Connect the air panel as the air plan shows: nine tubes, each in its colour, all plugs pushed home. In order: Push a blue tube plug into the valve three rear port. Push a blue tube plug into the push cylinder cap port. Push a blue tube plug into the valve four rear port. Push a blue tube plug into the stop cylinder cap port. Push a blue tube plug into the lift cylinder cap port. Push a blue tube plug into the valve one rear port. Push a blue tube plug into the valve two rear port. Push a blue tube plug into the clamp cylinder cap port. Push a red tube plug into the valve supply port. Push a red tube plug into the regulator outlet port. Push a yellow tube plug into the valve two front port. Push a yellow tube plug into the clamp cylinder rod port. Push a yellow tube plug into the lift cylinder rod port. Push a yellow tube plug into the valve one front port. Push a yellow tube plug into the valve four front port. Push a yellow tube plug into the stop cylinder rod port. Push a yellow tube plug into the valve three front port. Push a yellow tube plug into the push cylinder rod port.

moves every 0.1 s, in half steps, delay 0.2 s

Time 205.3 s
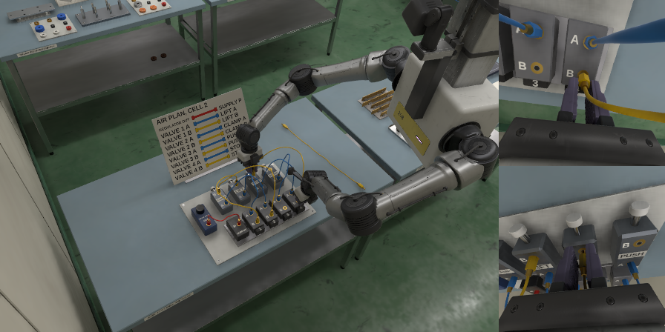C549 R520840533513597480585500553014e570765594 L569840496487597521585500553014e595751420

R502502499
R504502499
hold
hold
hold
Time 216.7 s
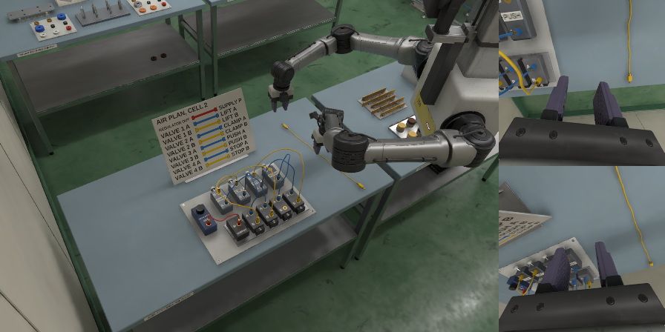C549 R552803595502600492597500526038e614745642 L589803535498600509597500525038e585722455

hold
hold
hold
hold
hold
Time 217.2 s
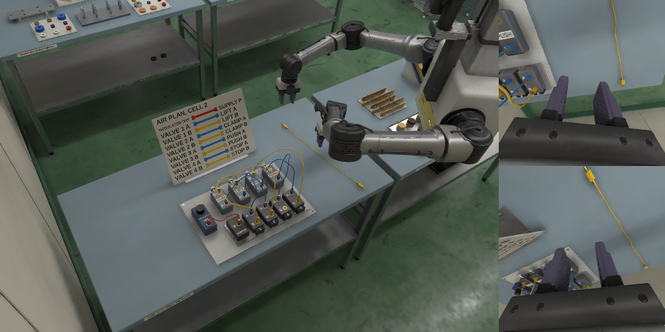C549 R557803603501600492598500521038e626745649 L592803542498600509598500521038e585722464

hold
hold
R519500487502490501500 L531500494498490499500
R540500473504480501500 L563500487496480499500
R554504463504472501500 L587504483495474497500
R556506462507468502500 L596506481493470496500e500512516
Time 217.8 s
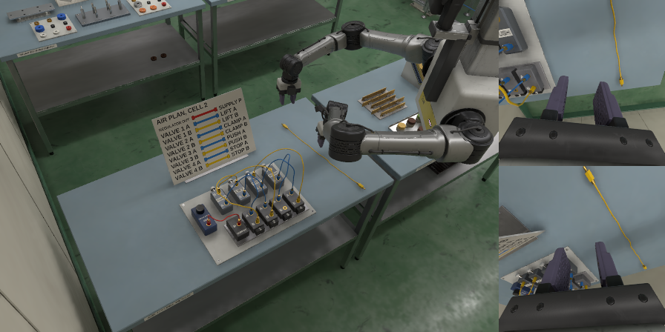C549 R559802603501600493597501524038e627745649 L595802541498600508597500524038e585722464

R553506467510468506500 L600506480488468495500e499510529
R551510474512470507500 L600510480488468493500
R544516486516470506500 L598516478485470490500
R529518501517472510500 L589518478480472489500
R508524523521478515500 L572526481477478485500
